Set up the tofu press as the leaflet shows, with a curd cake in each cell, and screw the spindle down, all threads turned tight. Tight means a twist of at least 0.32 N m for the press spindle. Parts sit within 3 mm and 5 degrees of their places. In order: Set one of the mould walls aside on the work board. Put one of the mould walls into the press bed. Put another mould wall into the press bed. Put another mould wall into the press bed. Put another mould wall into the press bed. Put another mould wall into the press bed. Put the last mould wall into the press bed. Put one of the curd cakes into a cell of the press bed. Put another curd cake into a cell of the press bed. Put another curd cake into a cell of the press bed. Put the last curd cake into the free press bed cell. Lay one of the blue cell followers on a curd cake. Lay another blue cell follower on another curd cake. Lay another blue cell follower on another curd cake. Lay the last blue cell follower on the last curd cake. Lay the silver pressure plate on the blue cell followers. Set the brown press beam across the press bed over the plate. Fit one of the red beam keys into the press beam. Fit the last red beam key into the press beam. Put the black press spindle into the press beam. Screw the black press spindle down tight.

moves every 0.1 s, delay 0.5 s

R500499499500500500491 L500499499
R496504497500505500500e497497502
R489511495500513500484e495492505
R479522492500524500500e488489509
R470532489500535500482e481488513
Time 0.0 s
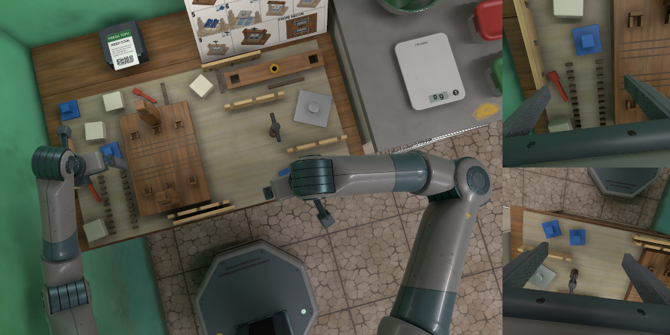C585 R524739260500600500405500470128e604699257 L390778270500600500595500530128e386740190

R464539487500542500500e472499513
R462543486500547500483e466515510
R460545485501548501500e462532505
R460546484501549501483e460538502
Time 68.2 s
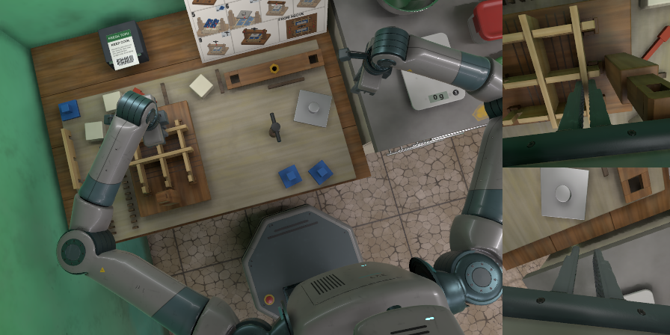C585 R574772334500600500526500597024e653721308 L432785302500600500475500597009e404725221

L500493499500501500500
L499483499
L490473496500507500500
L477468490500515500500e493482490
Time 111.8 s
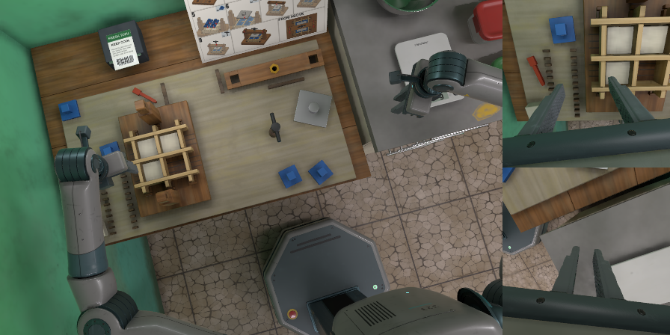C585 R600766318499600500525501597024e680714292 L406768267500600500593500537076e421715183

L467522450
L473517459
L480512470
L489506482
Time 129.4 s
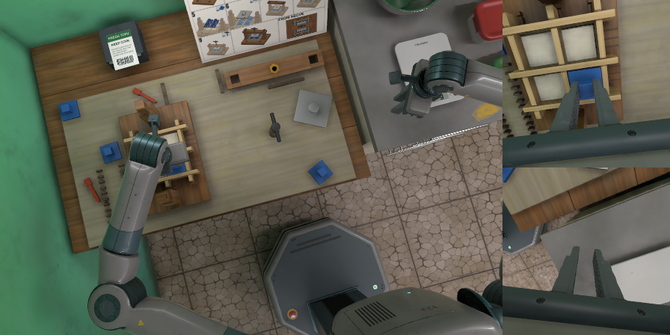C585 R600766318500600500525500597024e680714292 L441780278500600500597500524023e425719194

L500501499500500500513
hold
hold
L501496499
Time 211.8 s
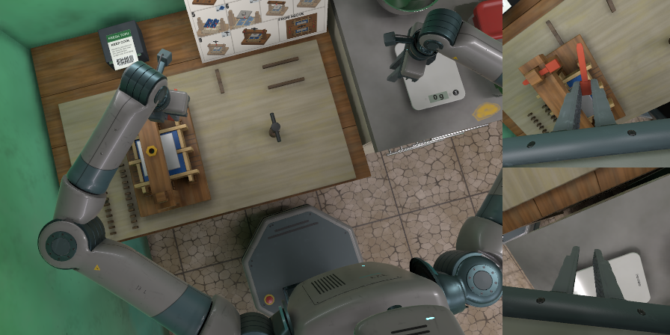C585 R598766341500600500526500597024e671714299 L447749304499600501600501494017e409696230

L512501452499448498500
L511501452500448499500
L511501452500448499500
L510502452499448499500
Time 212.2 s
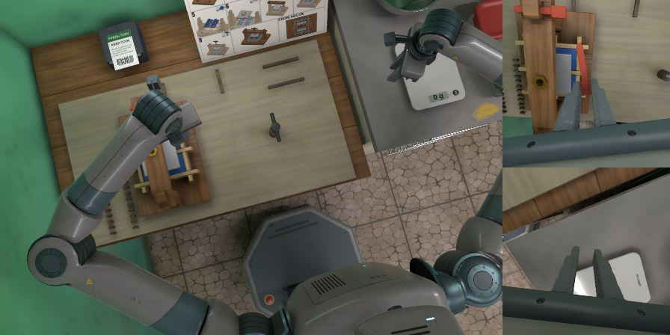C585 R598766341500600500526500597024e671714299 L453749291499600502586500551017e405695222

L510507454499450498500
L509514457499454498500
L507520469500467499500e494505483
L504521481500480499500
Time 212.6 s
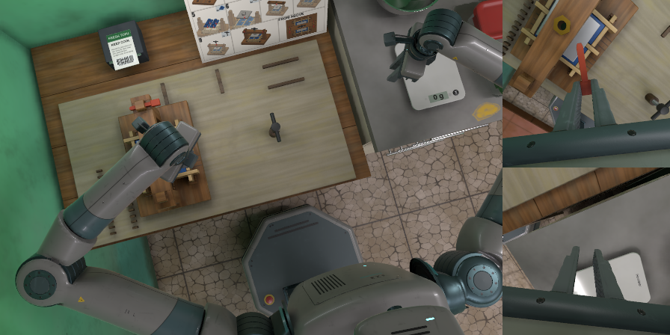C585 R598766341500600500526500597024e671714299 L457749275499600502542499591017e401694213

L502516492
hold
hold
hold
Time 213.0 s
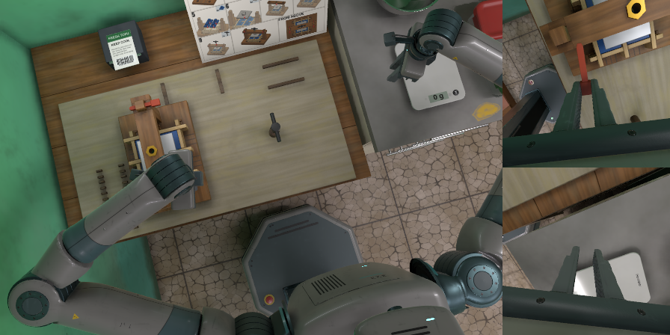C585 R598766341500600500526500597024e671714299 L460752260500600501487499599017e397694204

hold
hold
hold
L500500500
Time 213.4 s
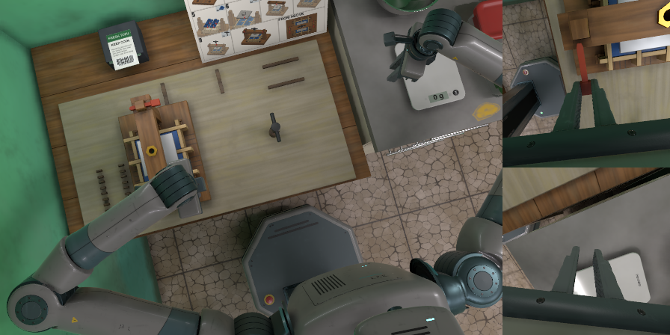C585 R598766341500600500526500597024e671714299 L460757257501600501475499597017e396696201

hold
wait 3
L499501500499499501500
L498502501
L497503502499499502500
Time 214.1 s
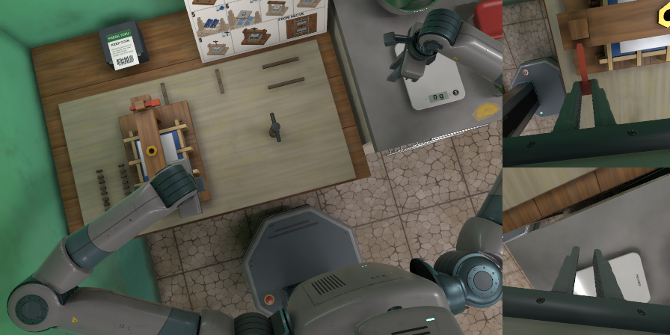C585 R598766341500600500526500597024e671714299 L460758258501600501476499597017e396696201

L496503501
L495502500
L494501498
L493501497
L492501497
L492500497
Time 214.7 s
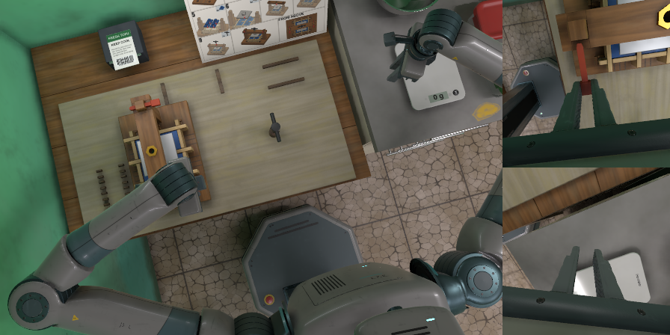C585 R598766341500600500526500597024e671714299 L460759258500600500475500597017e396696202

L492500497
L492500497
L492500497
L492500497
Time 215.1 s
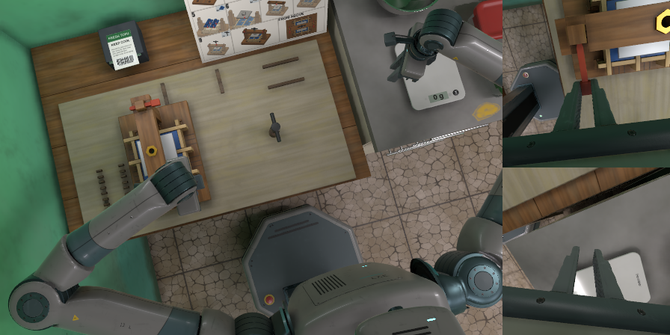C585 R598766341500600500526500597024e671714299 L458759258498600500475500597017e396696201

L492500497500500500500
L492500497
L493500497
L493500497
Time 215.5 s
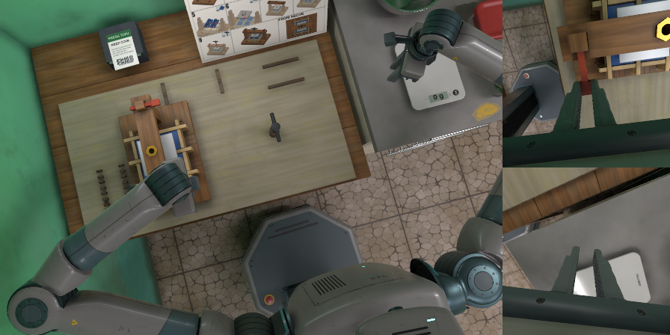C585 R598766341500600500526500597024e671714299 L456759258499600500474500597017e395697199

L492500497
L492500497
L492500497
L492500498
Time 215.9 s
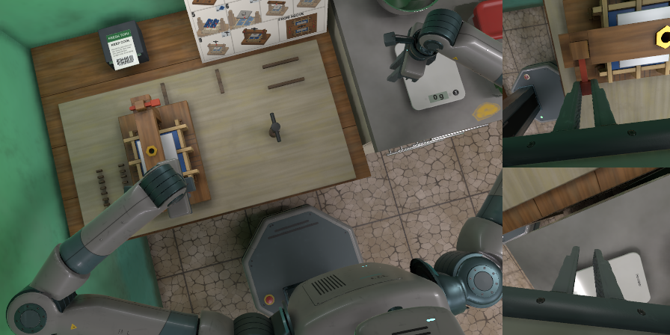C585 R598766341500600500526500597024e671714299 L453759257499600500474500597017e395698196

L493500498
L494500498
hold
hold
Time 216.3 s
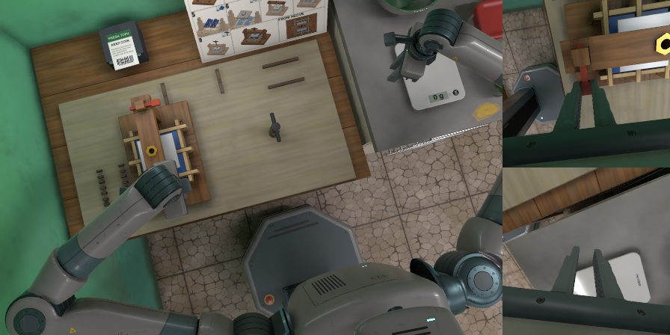C585 R598766341500600500526500597024e671714299 L451759256499600500474500597017e394698194

hold
hold
L500499499
hold
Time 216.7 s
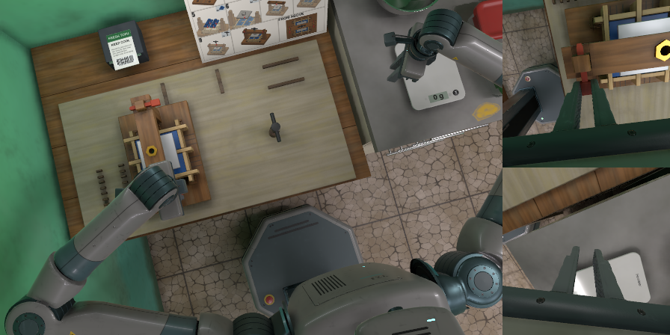C585 R598766341500600500526500597024e671714299 L449759256499600500474500597017e394699192

hold
hold
L501499499500500500515
L501499499500500500513
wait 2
L501496499
L502485501500502500500
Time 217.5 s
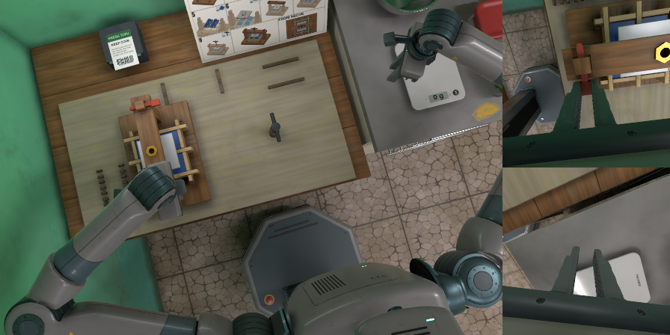C585 R598766341500600500526500597024e671714299 L448759256499600500474500597017e394699192

L508476505500506500503
L522473516500515500500
L536480526500524500504
L548494535500532500500
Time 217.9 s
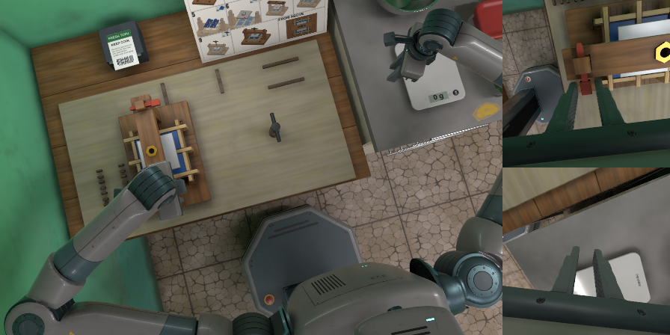C585 R598766341500600500526500597024e671714299 L448759256499600499474500597030e394699192

L554507539500535499503
L556516540500537499500e529500569
L556519539500537499503
L556520539500538499500
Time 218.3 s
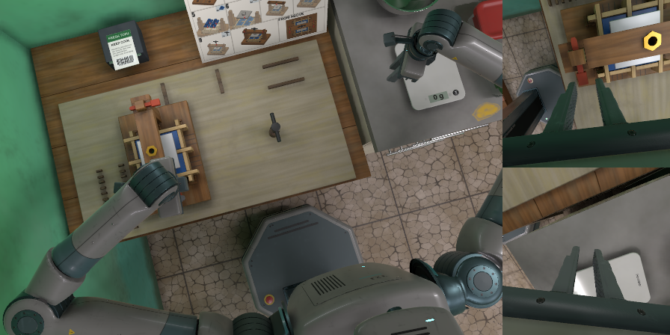C585 R598765341500600500526500597024e671714299 L452752258499600500484500599035e395696195

L557519539500538499503
L557519540501538499500
L556519540501537499500
L556520540501537499500e545512552
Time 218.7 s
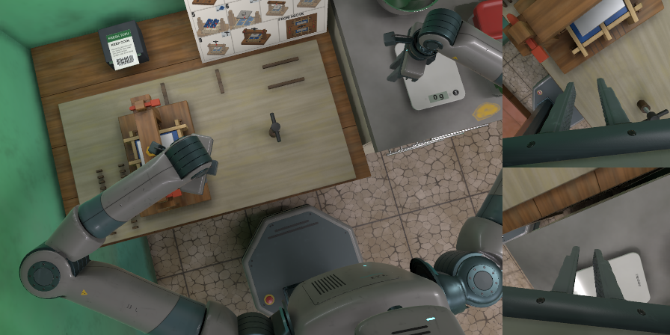C585 R598766341500600500526500597024e671714299 L469754272499600499524501597041e402694217

L555519539501537499505
L553519538501536499500
L548517534501533499500
L537513527501526500500
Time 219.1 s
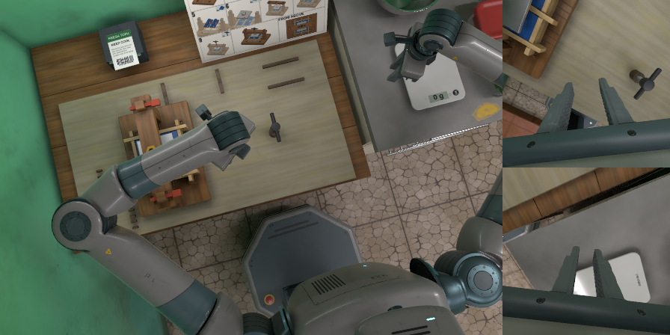C585 R598766341500600500526500597024e671713299 L488761285499600499563501578044e415696238

L526509519502518500500
L513504510502510500500
L505502503501504499504
hold
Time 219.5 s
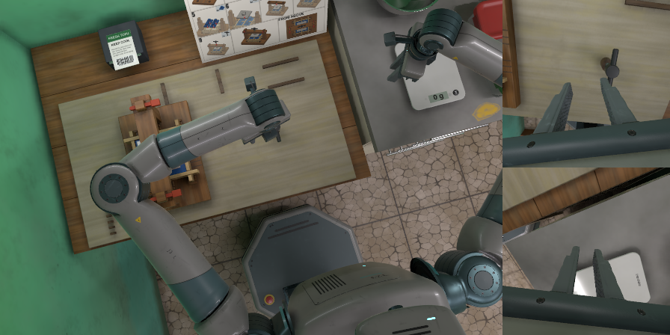C585 R598766341500600500526500597024e671713299 L507767298500600499589501545049e431700255

L499499499500500499497
hold
hold
hold
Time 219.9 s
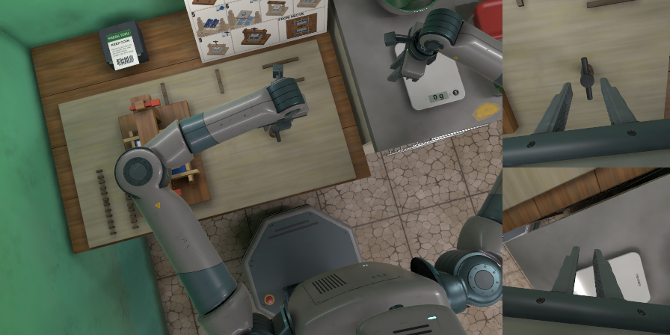C585 R598766341500600500526500597024e671713299 L516770305500600500597500525049e441703263

hold
hold
hold
L499499498
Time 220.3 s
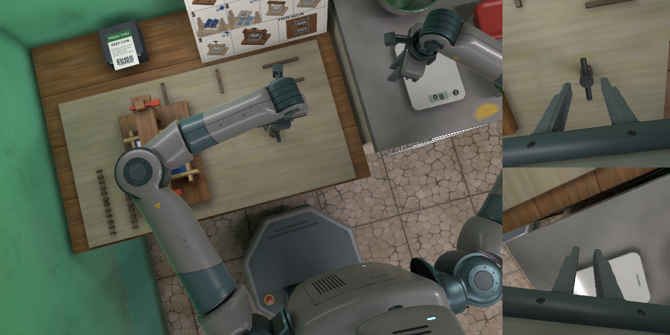C585 R598766341500600500526500597024e671713299 L516771305501600500597500525050e441703263

hold
L498499498
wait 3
L501508499
L502517499501500501500
L502526499
L500528499
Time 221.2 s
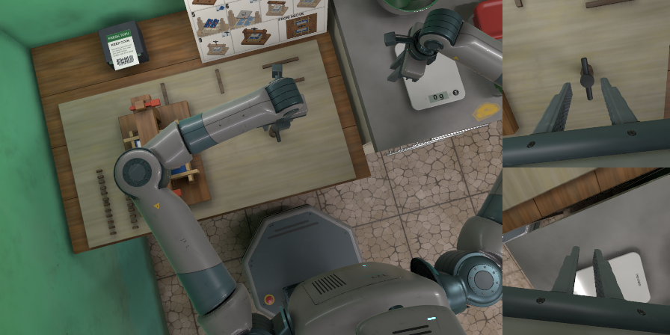C585 R598766341500600500526500597024e671713299 L515770305501600500597500525050e441703263

L499525498
L499519498
L499510498
L500504499
hold
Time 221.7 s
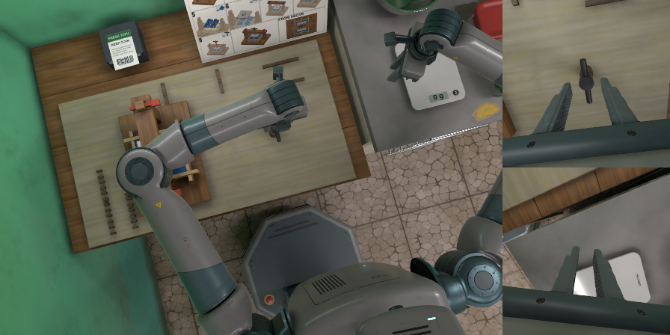C585 R598766341500600500526500597024e671713299 L516775305500600500597500525050e441706264

L500499499500499500460
L499499499500499500460
L499499499500500500461
hold
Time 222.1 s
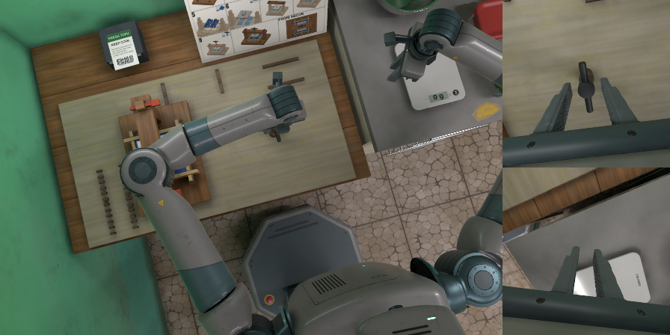C585 R598766341500600500526500597024e671713299 L516782305500600500597500525050e441711264

L499499499500500500500
hold
hold
Re499501501 L499487498e500490500
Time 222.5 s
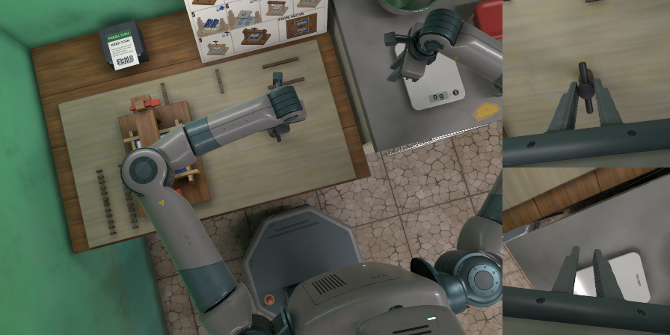C585 R598766341500600500526500597024e671713299 L516783305500600500597500525027e442711264

L499474498
L499458499
L496449498
L486444495
L472444492500501500500
L456453487500502500500
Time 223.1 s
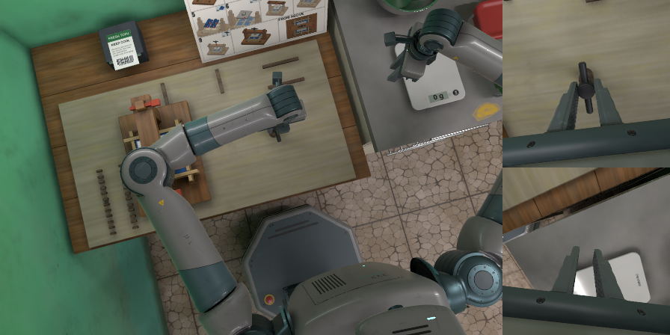C585 R598766341500600500526500597024e671713299 L516781305500600500597500525027e442710264

L443464484e459484466
L436474482500502500500e456489461
L433478482500502500500e457493459
L434480482499503500500e460496458
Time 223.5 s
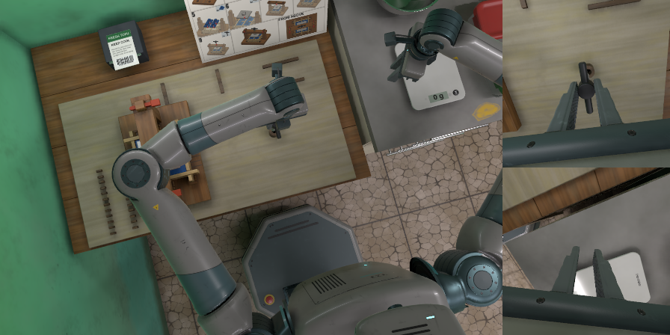C585 R598766341500600500526500597024e671713299 L514765305500600500597500525027e441701263

L434480482e463496457
L434479482499503500500
L433479482
L433479482500503501500
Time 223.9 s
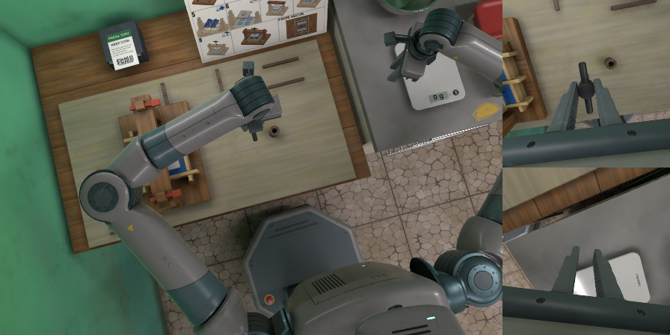C585 R598765341500600500526500597024e671713299 L495753300500600501597500523027e428695252

L433479482
L433479482500502501500
L434479482500502500500e480499460
L436480482500502500500e483497462
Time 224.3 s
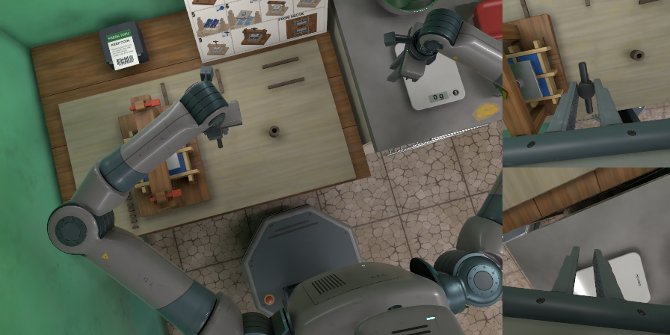C585 R598766341500600500526500597024e671713299 L473747295501600500598499520027e415693237

L442483483500502501500e487493466
L456493487500502501500e491493474
L472503492e495496484
L487507496
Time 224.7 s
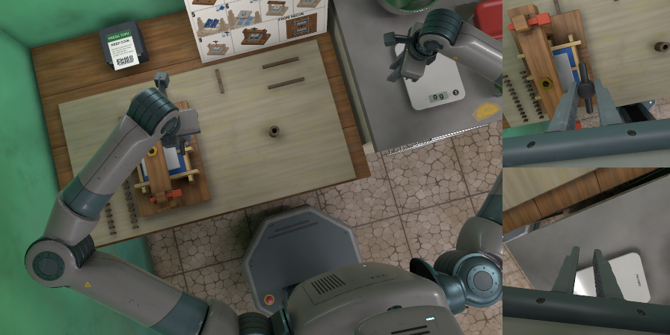C585 R598766341500600500526500597024e671713299 L451740289500600500598500517027e405693222

hold
hold
hold
hold
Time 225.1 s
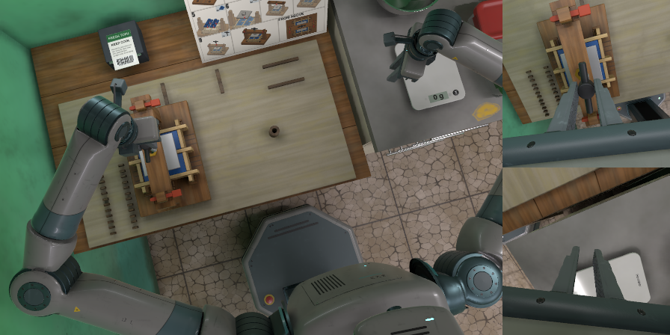C585 R598765341500600500526500597024e671713299 L432736284501600500599499515027e400691210

hold
hold
hold
L502499499
hold
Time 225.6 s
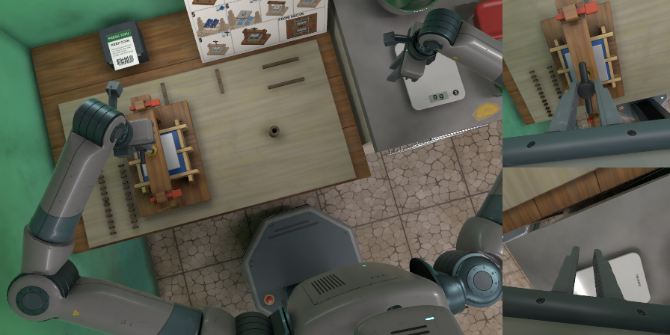C585 R598766341500600500526500597024e671713299 L430738284500600500599500515027e399691207

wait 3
L500499499
L501501500
L501504500
L501505500
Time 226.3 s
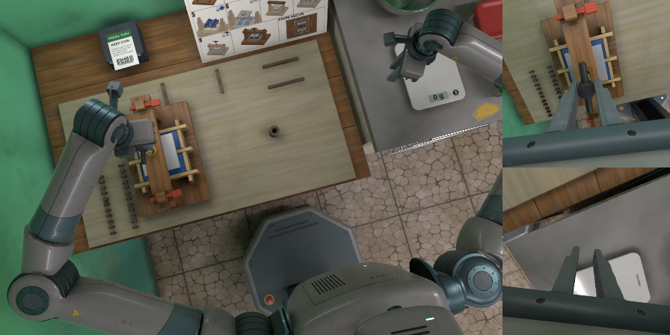C585 R598766341500600500526500597024e671713299 L430738284500600500599500515027e399691207

L501506500
L501506499
L501506499
L501505499
L500505499
L500506499
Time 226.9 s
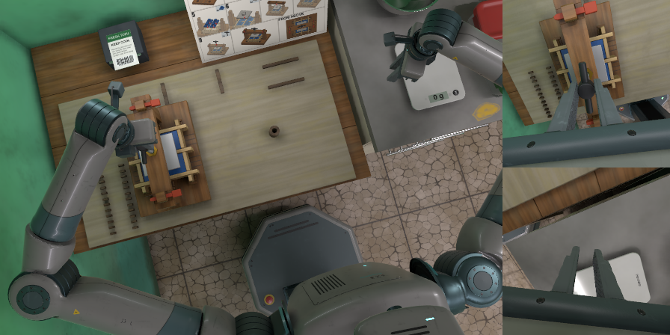C585 R598766341500600500526500597024e671713299 L431740284500600500599500515027e399692207

L500506499
L501506499
L501505499
L501506499
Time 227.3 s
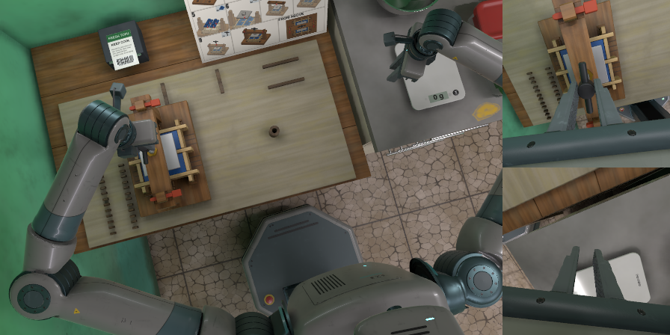C585 R598766341500600500526500597024e671713299 L431742284500600500599500515027e399693207

L501506499
L501506499
L501505499
L500505499
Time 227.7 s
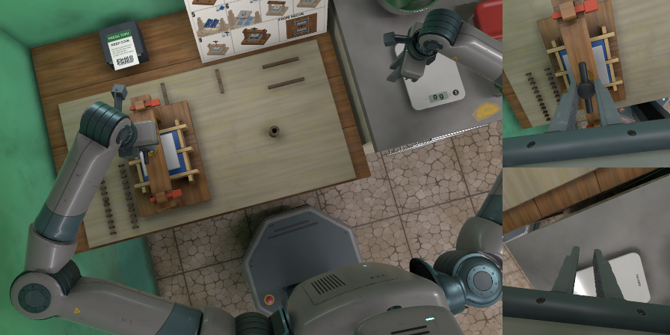C585 R598766341500600500526500597024e671713299 L431744284500600500599500515027e398694207

L500505498
L500506498
L501506498
L501506499
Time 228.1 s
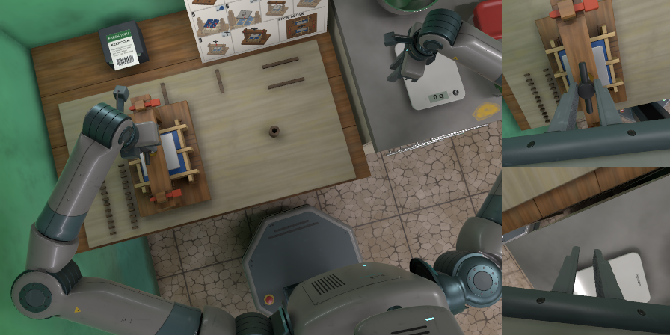C585 R598766341500600500526500597024e671713299 L431747284500600500599500515027e398695207

L501506499
L501499499
hold
hold
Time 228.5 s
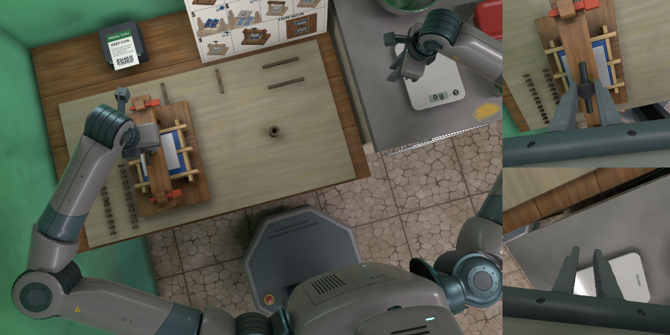C585 R598766341500600500526500597024e671713299 L430749284500600500599500515027e398696207

hold
hold
hold
L501499499500511500500
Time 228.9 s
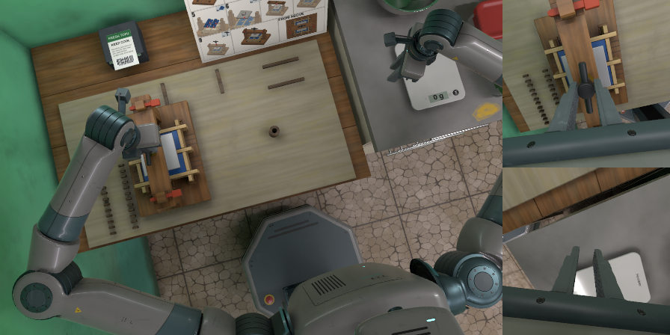C585 R598766341500600500526500597024e671713299 L430749284500600500599500515027e398697207

L501499499500523500500
L501499499500539500500
L501499499500551500500
L501499499500558500500e501503504
L501499499500560500500
L501499499500554500500
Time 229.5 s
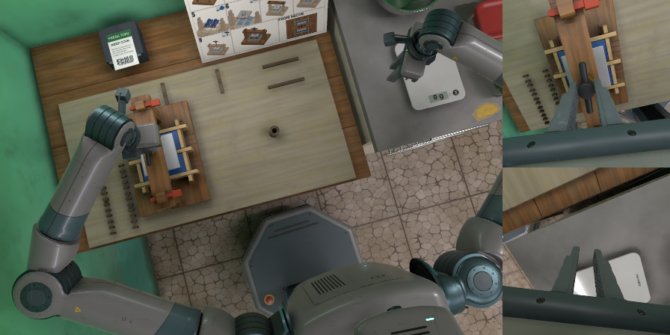C585 R598766341500600500526500597024e671713299 L430749284500600500599500513027e398697207

L501499499500548500500
L501499499500542500500e501500503
L501499500500539500500
L501499500500538500500
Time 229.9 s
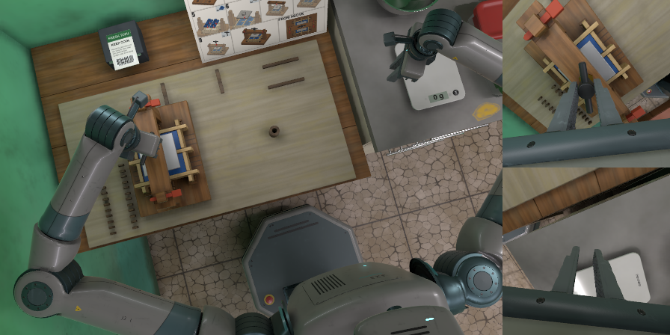C585 R598766341500600500526500597024e671713299 L431750284500600500592500462027e398698207

L501499500500536500540
L500499500500526500540
L500500499500514500540
L500500498500504500527
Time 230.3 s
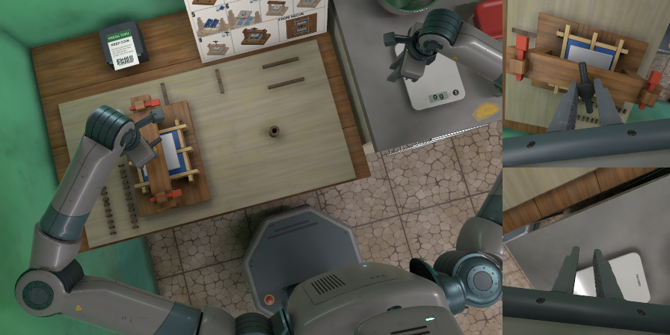C585 R598766341500600500526500597024e671713299 L431750284500600500556500417027e398699207

hold
hold
L503499498500499500500
L512497494500494500500
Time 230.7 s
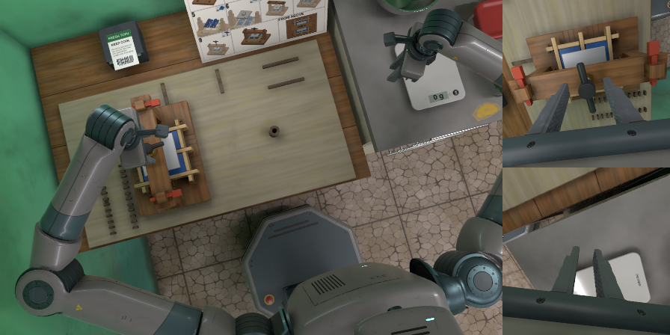C585 R598766341500600500526500597024e671713299 L431750284500600500518500402067e398699207

L523496489500489500500
L535496481500484500500
L541497474500483500500e501493500
L535498466500482500500
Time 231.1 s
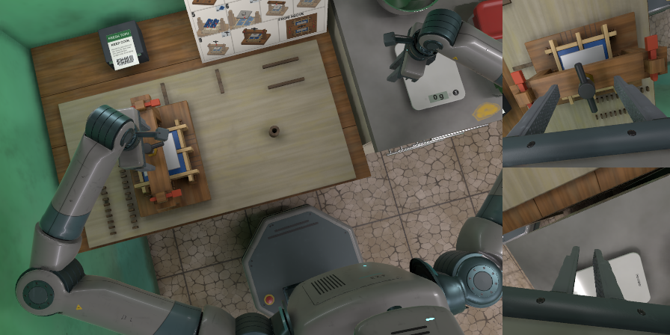C585 R598766341500600500526500597024e671713299 L431750284500600500515500401094e398700207

L522499460500482500500
L503500458499482499500
L487500462499482499500
L472499476499482499500
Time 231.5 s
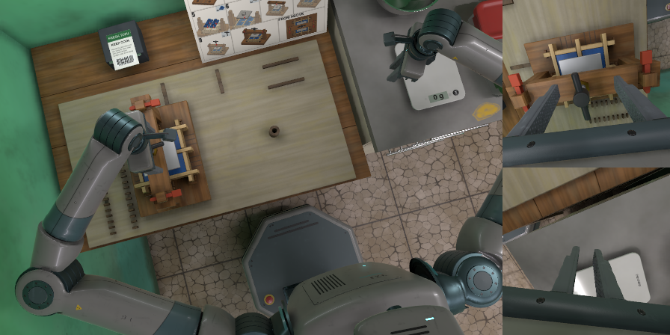C585 R598766341500600500526500597024e671713299 L436749281500600500524500403094e398699207

L463500492500482499500
L463500513500482500500
L469501530500482500500
L484500544499482501500
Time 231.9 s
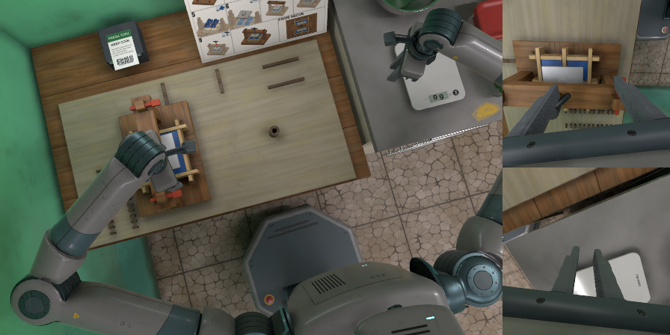C585 R598766341500600500526500597024e671713299 L445749270499600501544501410095e396698202

L500500550500481501500e513494547
L520500548500482501500e516492551
L536499539501482501500e517490547
L547499523501483501500
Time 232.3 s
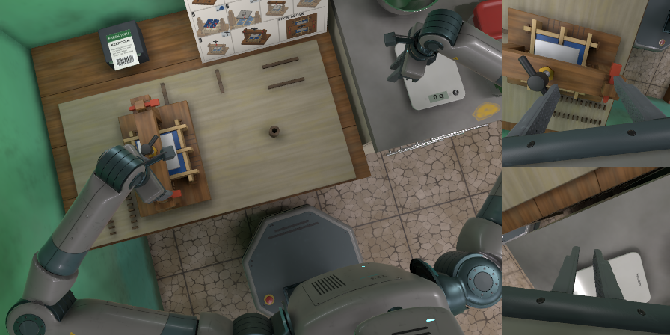C585 R598765341500600500526500597024e671713299 L435749266501600500561500421094e394700193

L551499506501482500500
L545499486501482500500
L534499472501483500500
L516499463501483500500
